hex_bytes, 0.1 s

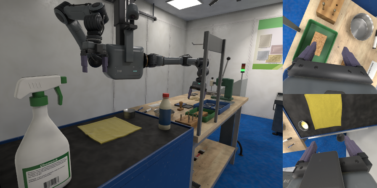R -219 20 732, 0 100 0, -68 0 -73, 94. L 396 222 1076, -31 89 -34, -86 -11 50, 85. Base. Camera 1254, 0 18 98, 100 -2 0

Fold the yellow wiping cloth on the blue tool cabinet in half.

8008008008008008000008278597D18107C374F2A8800800800
